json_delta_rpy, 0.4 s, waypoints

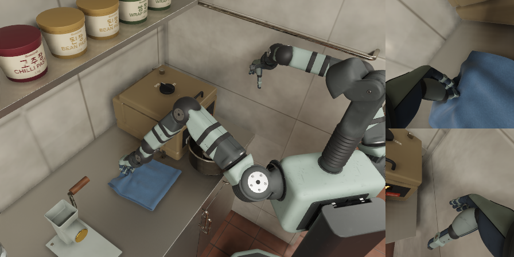R 562 36 365, 0 0 -100, 100 0 0, 81, tips 13 -10 103, 18 89 104, 3 90 105, -11 90 102. L 433 584 31, 0 0 -100, -64 -77 0, 1, tips 13 -31 106, 18 -45 106, 2 -43 106, -11 -39 102. Camera -389 519 1086, 69 -17 -71, -19 -98 5

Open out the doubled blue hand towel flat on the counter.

{"right": {"position": {"x": -0.9, "y": -0.9, "z": 0.6}, "rotation": {"roll": 0.1, "pitch": -0.1, "yaw": 0.0}}, "left": {"position": {"x": -12.5, "y": -17.1, "z": 57.6}, "rotation": {"roll": -4.4, "pitch": 3.3, "yaw": -1.9}, "grip": 0.00, "thumb": {"thumb_x": 1.6, "thumb_y": -23.4, "thumb_z": -8.9}, "index": {"index_x": -1.3, "index_y": 13.2, "index_z": -5.1}, "middle": {"middle_x": 1.5, "middle_y": 7.0, "middle_z": -3.6}, "ring": {"ring_x": 0.1, "ring_y": 0.5, "ring_z": -0.3}}}
